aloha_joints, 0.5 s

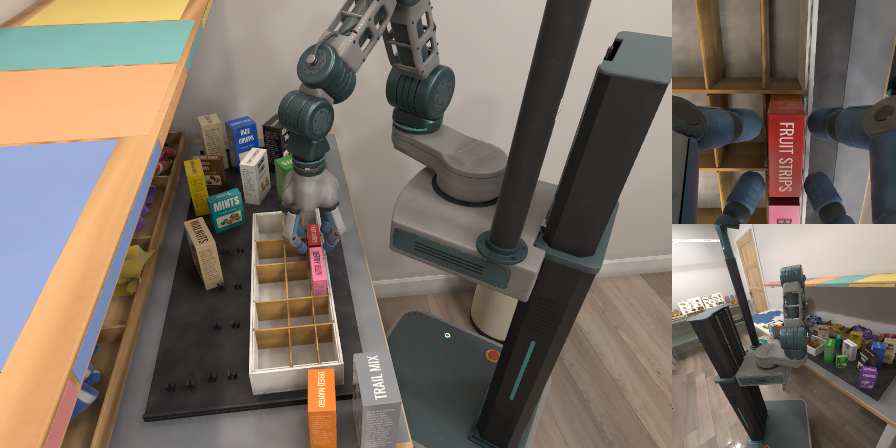R joints 20 -100 18 118 0 45 -95, 274 277 99, 0 -1 -100, -100 9 0, 52, tips 0 -35 157, 36 0 157, 0 36 157, -35 0 157. Torso joints 591. Base. Camera -158 868 704, 42 -66 -62, -85 -53 -1
[0.345, -1.744, 0.316, 2.053, 0.000, 0.785, -1.651, 0.32, 0.000, -0.035, 0.157, 0.036, 0.000, 0.157, 0.000, 0.036, 0.157, -0.035, 0.000, 0.157, 0.591, 0.000, 0.000, 0.000]

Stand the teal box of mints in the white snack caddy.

[0.340, -1.718, 0.250, 2.019, 0.000, 0.884, -1.628, 0.33, 0.000, -0.036, 0.158, 0.037, 0.000, 0.157, 0.000, 0.036, 0.157, -0.036, 0.000, 0.157, 0.591, 0.000, 0.000, 0.000]
